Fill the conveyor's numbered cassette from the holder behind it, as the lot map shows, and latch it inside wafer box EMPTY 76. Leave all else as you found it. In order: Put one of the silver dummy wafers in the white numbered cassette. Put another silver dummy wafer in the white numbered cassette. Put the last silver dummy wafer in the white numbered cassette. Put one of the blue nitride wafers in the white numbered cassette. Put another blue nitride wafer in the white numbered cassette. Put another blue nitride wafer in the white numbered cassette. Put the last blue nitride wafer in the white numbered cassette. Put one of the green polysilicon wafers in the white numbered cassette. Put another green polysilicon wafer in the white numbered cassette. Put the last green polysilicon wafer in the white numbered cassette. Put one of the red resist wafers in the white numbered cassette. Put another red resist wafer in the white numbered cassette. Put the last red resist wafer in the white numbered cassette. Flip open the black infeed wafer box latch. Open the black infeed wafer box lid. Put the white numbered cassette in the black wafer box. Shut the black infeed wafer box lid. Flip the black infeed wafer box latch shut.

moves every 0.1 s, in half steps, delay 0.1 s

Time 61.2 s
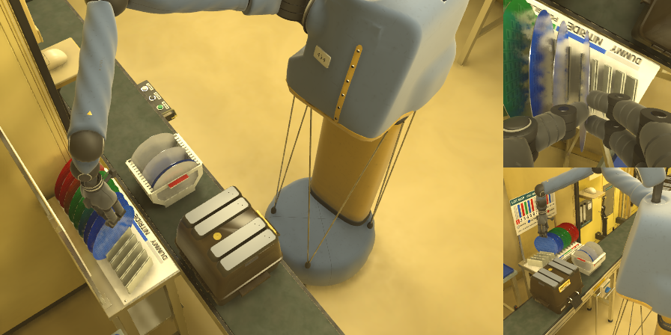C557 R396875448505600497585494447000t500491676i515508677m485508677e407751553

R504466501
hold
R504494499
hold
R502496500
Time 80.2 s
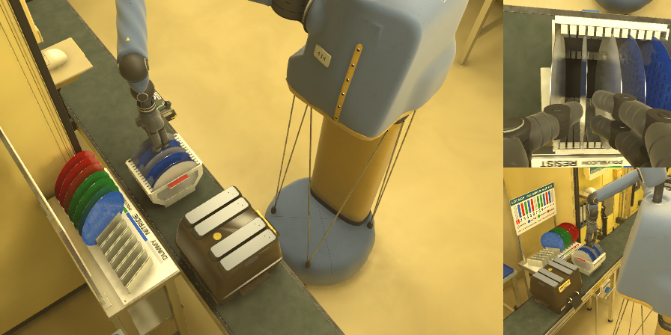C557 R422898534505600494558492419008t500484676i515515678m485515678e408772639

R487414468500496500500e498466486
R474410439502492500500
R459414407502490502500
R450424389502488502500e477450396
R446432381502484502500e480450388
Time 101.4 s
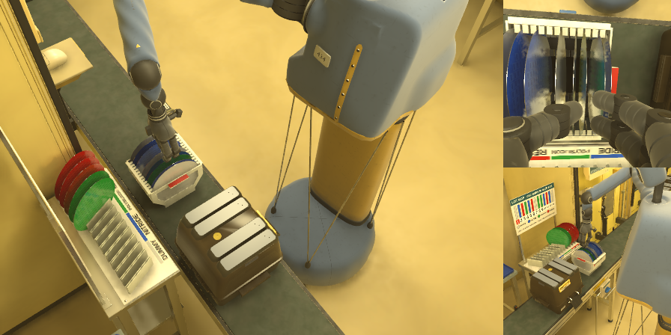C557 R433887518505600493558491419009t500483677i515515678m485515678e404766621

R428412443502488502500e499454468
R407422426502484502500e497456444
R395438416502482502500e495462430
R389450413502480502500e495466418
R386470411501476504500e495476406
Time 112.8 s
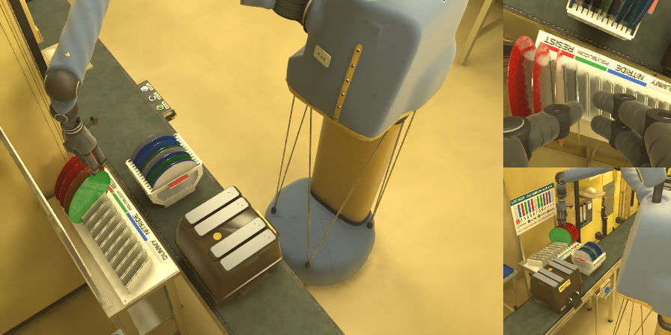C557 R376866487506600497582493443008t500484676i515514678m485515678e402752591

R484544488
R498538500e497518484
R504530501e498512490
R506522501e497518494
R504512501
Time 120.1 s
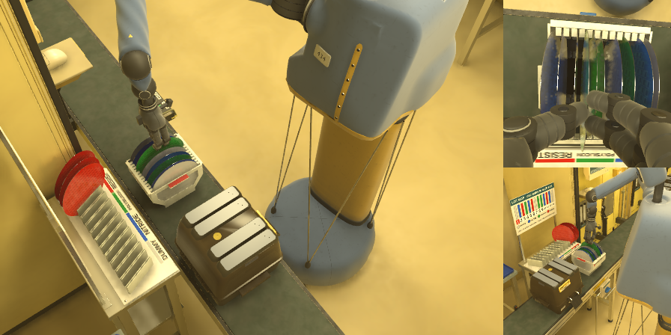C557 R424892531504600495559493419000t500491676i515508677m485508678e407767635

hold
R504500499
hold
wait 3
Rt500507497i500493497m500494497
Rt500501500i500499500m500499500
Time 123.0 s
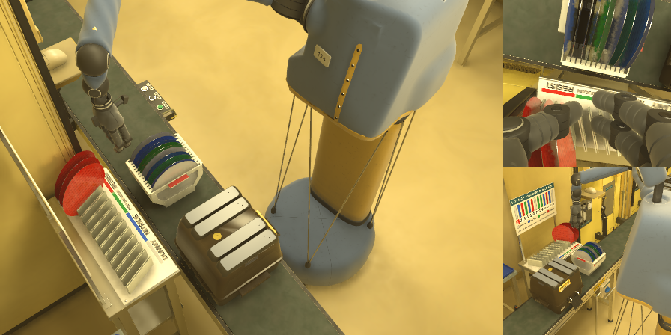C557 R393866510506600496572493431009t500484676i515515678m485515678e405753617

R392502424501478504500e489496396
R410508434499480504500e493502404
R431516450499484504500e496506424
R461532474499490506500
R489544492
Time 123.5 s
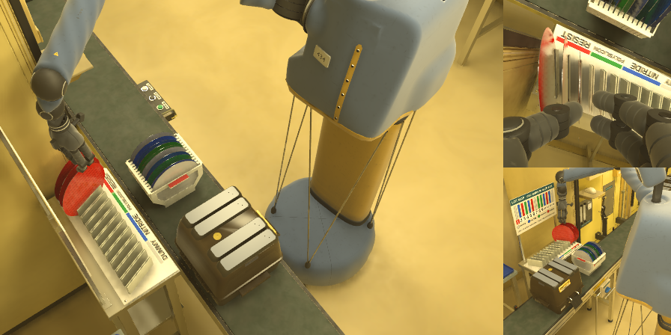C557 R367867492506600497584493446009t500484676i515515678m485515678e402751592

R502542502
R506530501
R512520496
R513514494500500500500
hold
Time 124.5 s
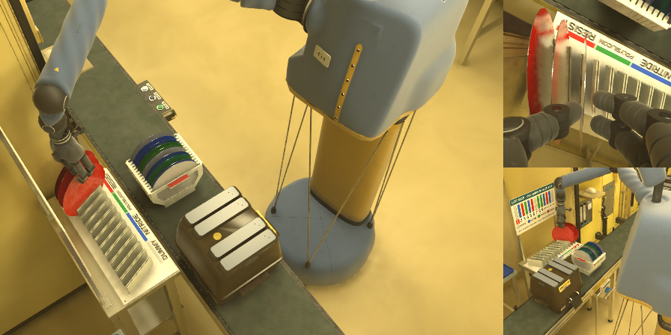C557 R366878490505600497585495447009t500484676i515515678m485515678e401756588

Rt500504500i500496500m500495500
Rt500504500i500496500m500496500
Rt500504500i500496500m500497500
Rt500499500i500501500m500499500
R504494499t500505497i500497498m500495498
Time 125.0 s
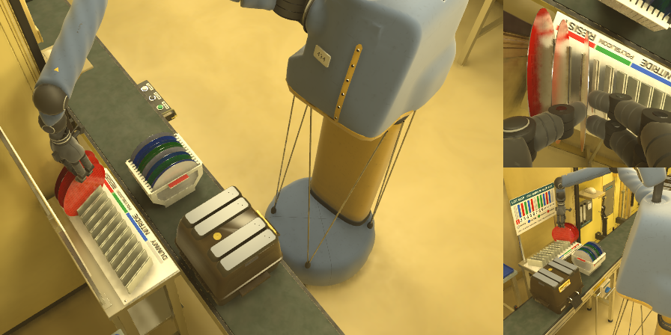C557 R366878490505600497585495447000t500489677i515510678m485509678e401756588

R504480499t500512494i500492496m500490495
R502466502500500498500t500516492i500488495m500487494
R502456502
R504458499498500498500
R504474499
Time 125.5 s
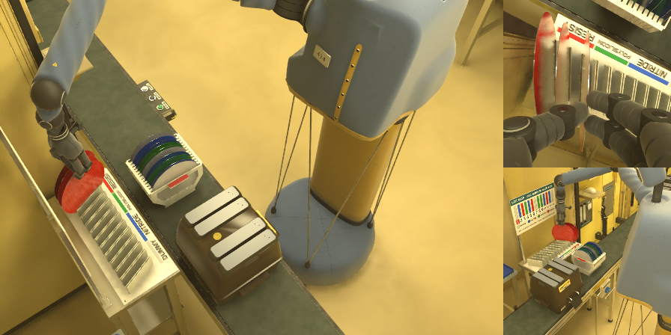C557 R366873490505600497585494447000t500490675i515508677m485508677e402754589

hold
R502496500
hold
R504492499
R506476501e503488491
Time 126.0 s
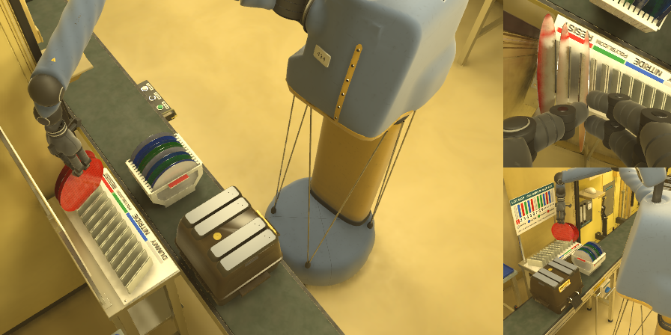C557 R366870490506600496585493447000t500490675i515508677m485508677e402753590

R511454502
R532434509500504498500
R557424515500508498500
R587428524500512498500
R608434531500516500500e509480557
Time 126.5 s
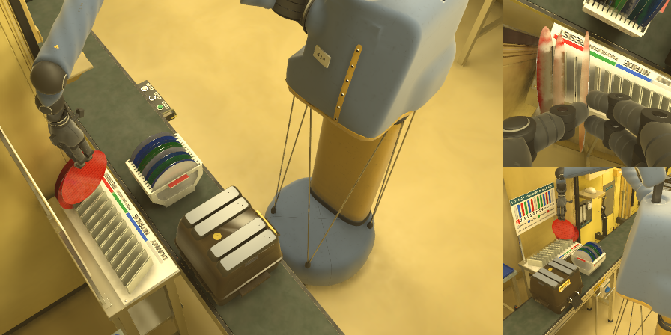C557 R372858491506600495583492445000t500490675i515508677m485508677e403747596

R620446537502518500500e510484559
R624452541502518498500e509492555
R627464544501518496500e507502558
R625474549501520496500e509502555
R624484553501520496500
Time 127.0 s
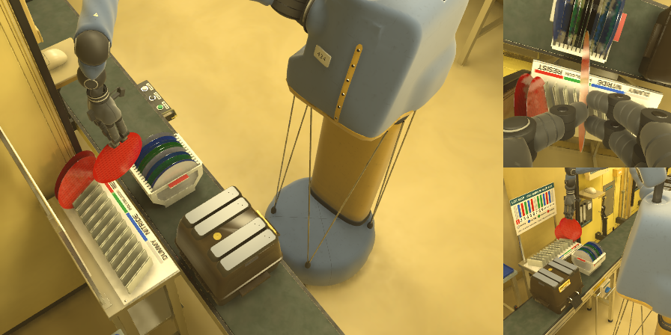C557 R402844501504600494573493432000t500490675i515508677m485508677e406743613

R624490553502520498500e508508547
R613506549502518498500e512488537
R594528542501514496500e509494529
R563556526501510496500e498520512
R535582515e490540500
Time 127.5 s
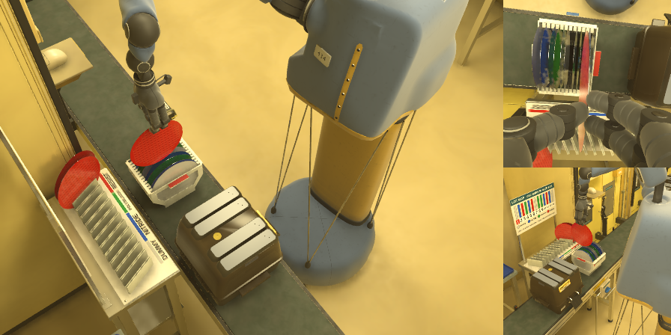C557 R431845514503600494561493421000t500490675i515508677m485508677e409742624

R515594506e487546494
R505590503e489544494
R504572501e489542498
R506550501e491546506
R507524503
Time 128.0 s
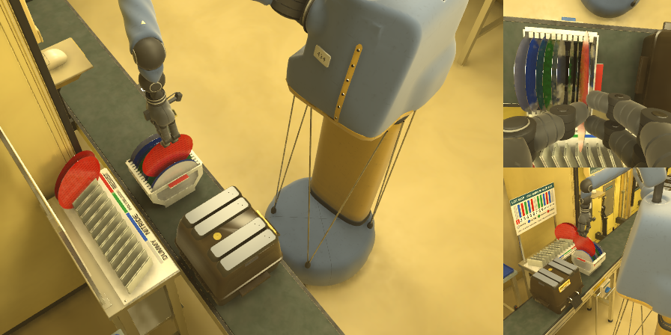C557 R435868516505600495559493420000t500490675i515508677m485508677e406751620

hold
hold
hold
hold
R502498500
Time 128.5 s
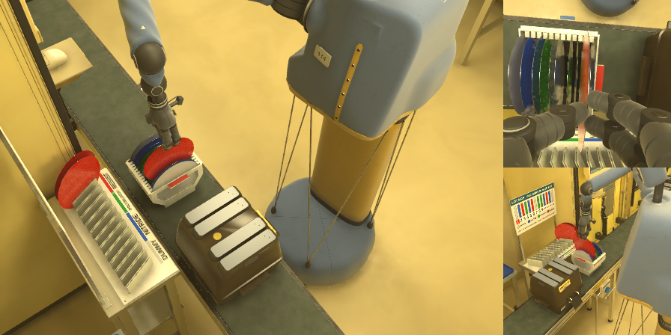C557 R436871516505600494559493420000t500490675i515508677m485508677e405755621

hold
R502498500
hold
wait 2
R504506499
R504518499
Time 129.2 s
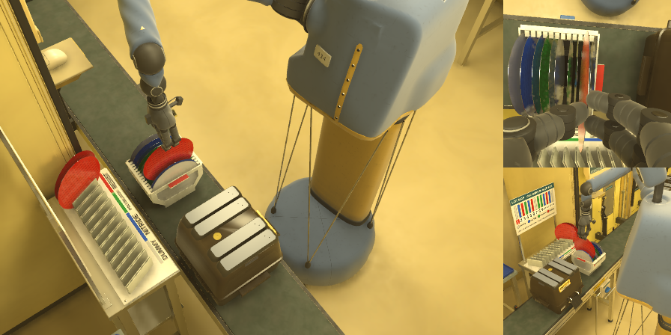C557 R435871516505600494559493420000t500490675i515508677m485508677e405755621

R504526499
R504528499498498500500
R504530499
R502530502
R502526502
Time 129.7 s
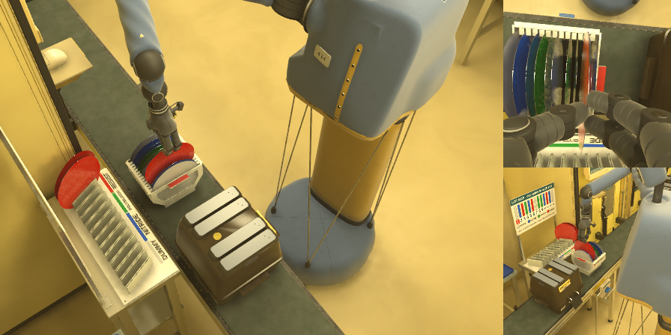C557 R436879516505600494560492420000t500490675i515508677m485508677e404759619

R504524499
R504514499
hold
hold
hold
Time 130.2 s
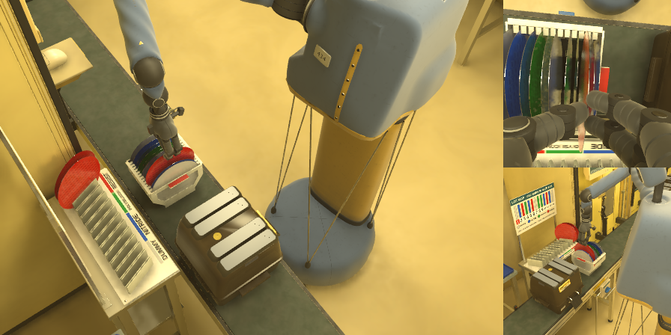C557 R435884516505600494560492420000t500490675i515508677m485508677e403761619

hold
hold
R502512500e500502500
R502526500
R502534500t500513494i500489495m500487494
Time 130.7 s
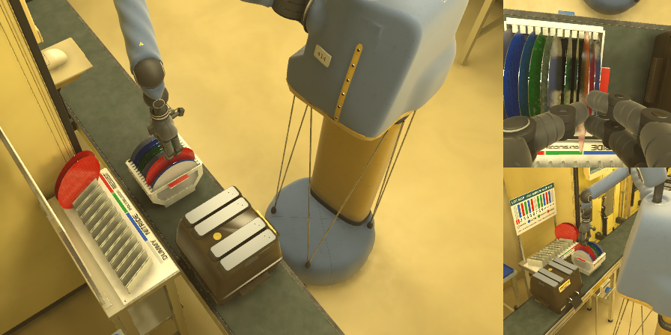C557 R435887516505600494560492420000t500490675i515508677m485508677e403761618

R502536500
R502530500500500500500
R504520499
R504508499
hold
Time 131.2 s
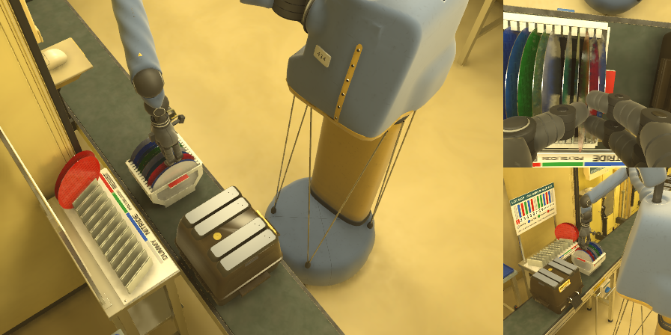C557 R435895516505600494560492420000t500490675i515508677m485507677e402765616

hold
hold
hold
Rt500507497i500494497m500494497
Rt500501500i500499500m500499500
Rt500499500i500502500m500501500
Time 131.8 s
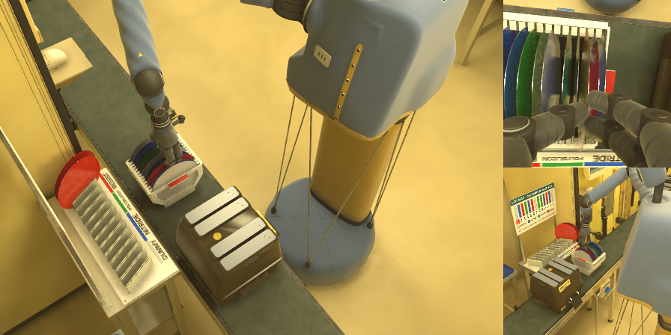C557 R435895516505600494560492420000t500490676i515509677m485508677e402766616

Rt500497500i500503500m500503500
Rt500497499i500503499
Ri500502500m500502500
Rt500498500i500502500m500504500
hold
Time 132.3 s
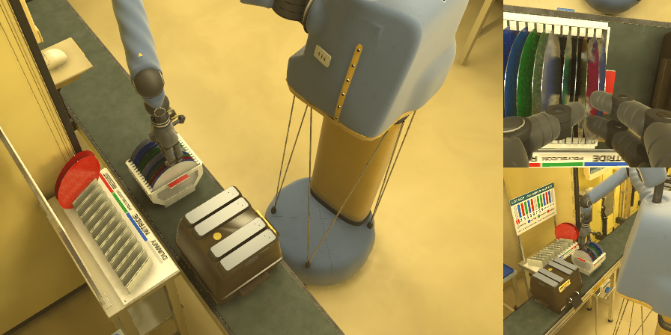C557 R435895516505600494560492420003t500486675i515512677m485511678e402766616

hold
hold
R502474500
R498450498t500499501e505478519
R479426493500498500500i500501501e508466523
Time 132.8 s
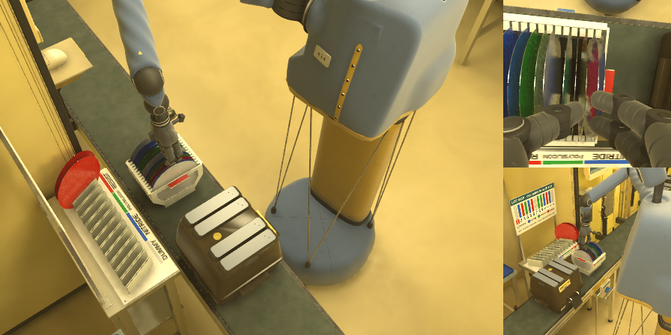C557 R435892516505600493560492420006t500485675i515513677m485514678e403765616

R451414488502494500500t500499501e509464517
R417416477502490502500i500501501e506466513
R390426469502486502500i500501500m500501500e504472499
R373438466502484502500e501472484
R369450465502484502500e499474470
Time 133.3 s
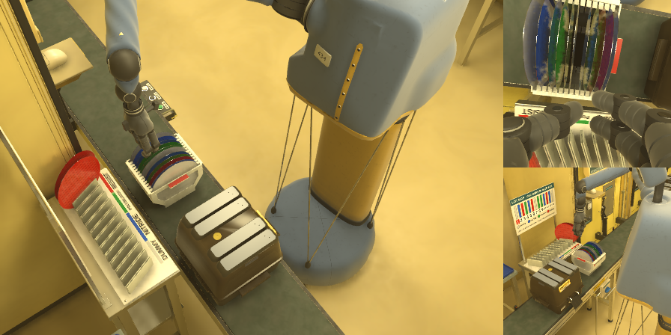C557 R415872511506600494567492426008t500484677i515514678m485515678e404756619

R367464465503482504500e497476456
R365476465501480504500e495482444
R363490466501480504500
R365502467501478506500
R381508469501480506500
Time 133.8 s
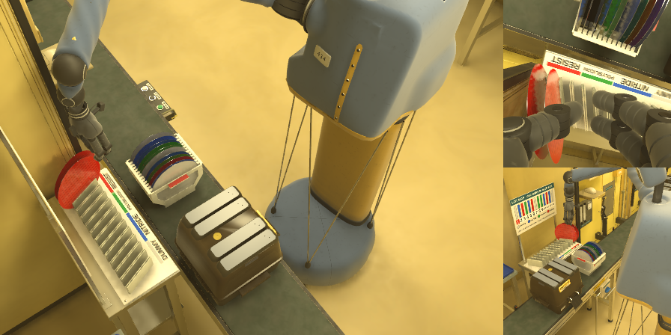C557 R378865502507600496579492439008t500484677i515515678m485515678e404750607

R407514475501484506500e495504432
R445530487e494514452
R479546495501496504500e494526475
R498544500e494528487
R506532499e496520488
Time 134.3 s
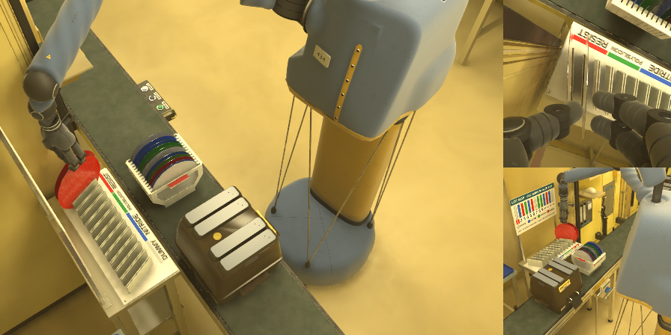C557 R360874497506600498585494447008t500484677i515515678m485515678e402752593

R512520496
R513514494
hold
hold
hold
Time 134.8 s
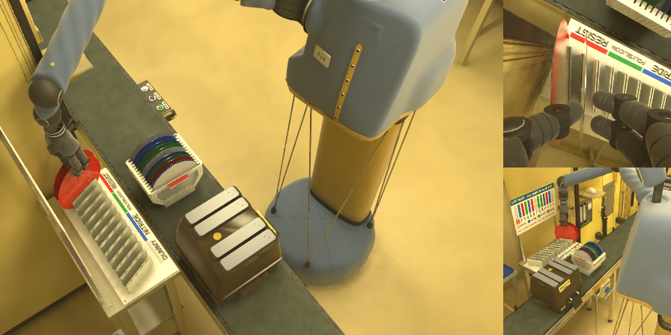C557 R361878496505600498585495447008t500484677i515515678m485515678e402755592

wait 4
R504496501
hold
hold
R504496499
Rt500505500i500496500m500496500
hold
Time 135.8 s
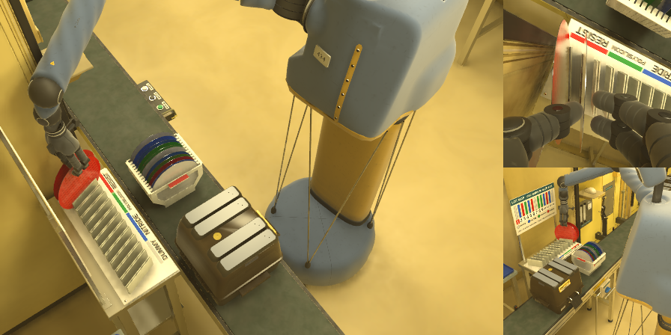C557 R361878496505600497585495447008t500484677i515515678m485515678e402755592

Rt500505500i500496500m500496500
Rt500504500i500496500m500496500
Ri500496500m500496500
Rt500501500i500499500m500501500
R504488499t500507497i500496498m500496498
R504472499t500513493i500491496m500491496
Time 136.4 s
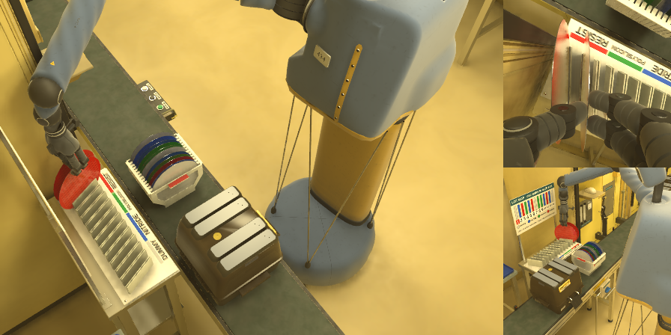C557 R361878496505600497585495447000t500489677i515510678m485510678e402755592

R504458499498500498500t500517491i500488494m500487494
R504454501
R502466502500500498500i500487494
R504482499i500488495
hold
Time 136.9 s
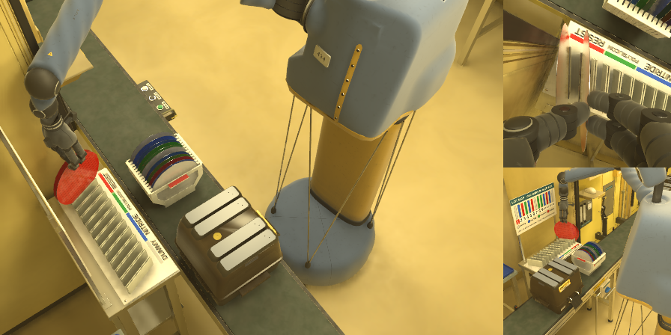C557 R361870496506600496585493447000t500492676i515509677m485510677e402752594

hold
hold
R504476501
R511454502
R530432509498504498500e507472521
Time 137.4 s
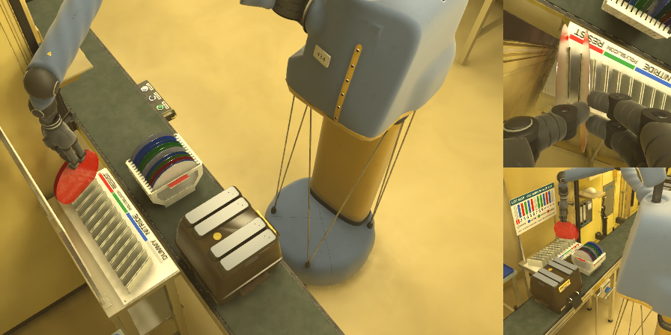C557 R361869496506600497585493447000t500492676i515509677m485510677e402751594

R555424517500508498500
R585424527500512498500
R608434531500516498500
R620446539502518498500e511492567
R622454543502518498500e513492565
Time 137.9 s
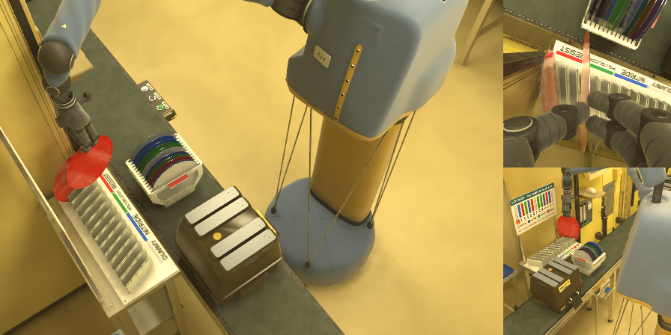C557 R378851501506600495580492440000t500492676i515509677m485510677e405744608

R623464545502518498500e512500563
R625472549502518498500e511512565
R626482554501520496500e512514563
R622490555501520496500e514510559
R610508551501518496500e514500550
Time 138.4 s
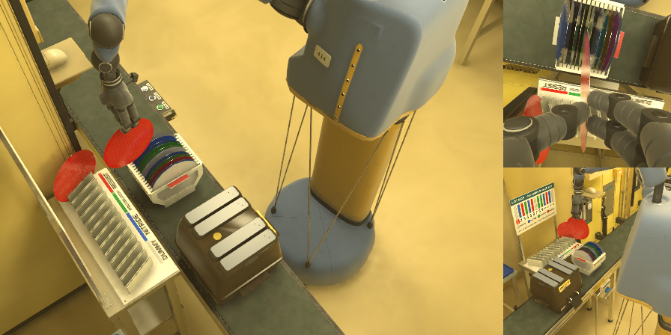C557 R410842514504600494568493427000t500492676i515509677m485510677e409744626

R592528542501514496500e510504535
R563556526501510496500e501520518
R535582515e493536505
R513594506e488544500
R507590503
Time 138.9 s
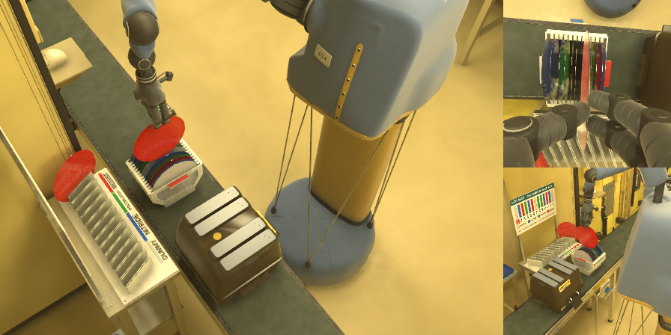C557 R429854524504600494559493420000t500492676i515509677m485510677e410747633

R504572501
R504548501
R504522501
hold
R504496499
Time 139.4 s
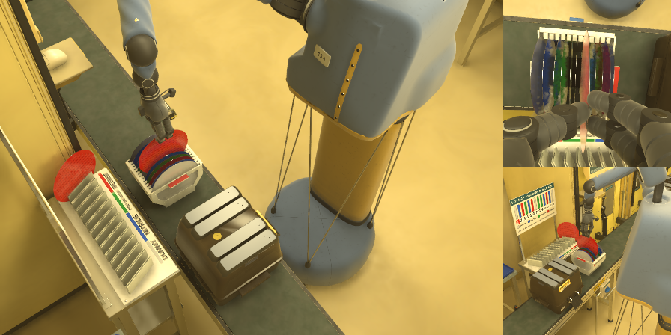C557 R430871524506600494559492420000t500492676i515509677m485510677e408754630

hold
hold
hold
hold
R502506502500502502500
R502516502
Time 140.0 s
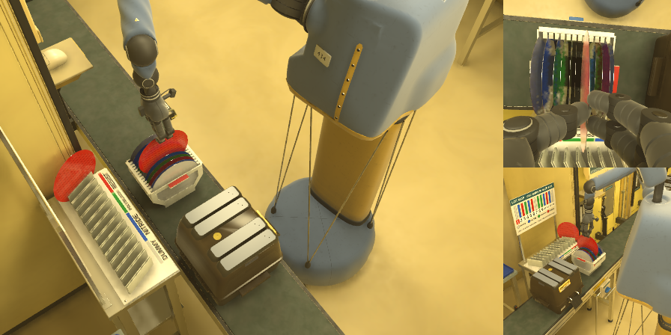C557 R430871524505600494559492420000t500492676i515509677m485510677e408754630

R502526500
R502530500
R502530500
R502530502498502500500
R504528501
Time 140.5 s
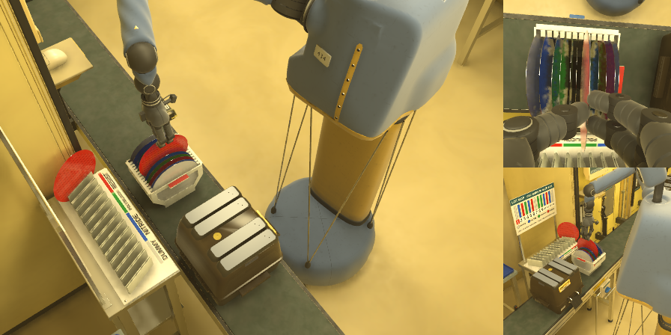C557 R429879524505600494559493419000t500492676i515509677m485510677e407757629

R504524501500500500500
R504514499
hold
hold
hold
